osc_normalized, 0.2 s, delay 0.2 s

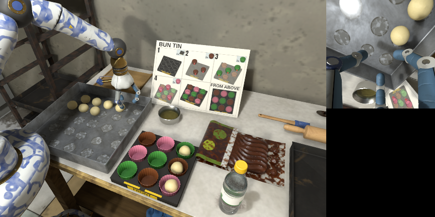R 554 -139 89, 1 -1 -100, 100 8 1, 54, tips 0 -35 146, 30 17 146, -30 17 146. Base. Camera -77 -647 706, 68 35 -64, 44 -90 -3

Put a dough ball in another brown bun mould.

[0.031, 0.102, 0.005, 0.000, 0.000, 0.000, 0.24, 0.000, 0.000, 0.000, 0.000, 0.000, 0.000, 0.000, 0.000, 0.000, 0.000, 0.000, 0.000]
